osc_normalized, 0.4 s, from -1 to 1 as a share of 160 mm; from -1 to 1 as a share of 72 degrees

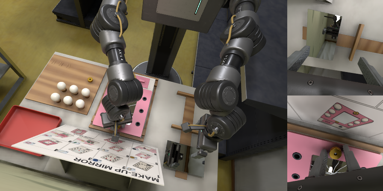R 676 -163 41, 0 0 -100, 42 -91 0, 36. L 697 147 145, 0 -1 -100, -100 9 0, 110. Base. Camera 899 -81 767, -48 0 -88, -18 98 10

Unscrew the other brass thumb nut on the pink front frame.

[0.000, 0.000, 0.000, -0.002, -0.001, -0.607, 0.35, 0.000, 0.000, 0.000, 0.000, 0.000, 0.000, -1.00, 0.000, 0.000, 0.000]
